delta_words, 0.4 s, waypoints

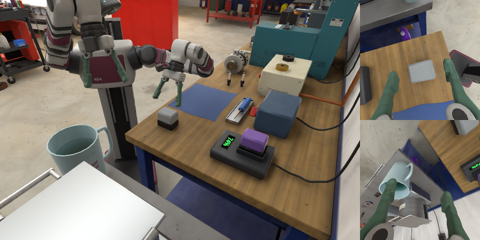R -217 276 571, 15 95 -29, 99 -16 0, 100. L -53 445 744, -28 87 -42, -83 0 55, 100. Camera 1453, 0 59 81, 100 0 0

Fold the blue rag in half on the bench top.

R down 21 tipaway 0 L right 1 down 21
